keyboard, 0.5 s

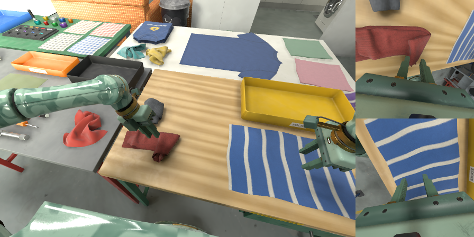R 385 433 186, -6 100 6, 29 -4 96, 40. L -90 463 291, 44 89 -13, 86 -45 -25, 26. Base. Head 10 52. Camera 1405, 0 79 62, 100 0 0

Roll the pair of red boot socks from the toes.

L> d21 r2 s6 i5 j16
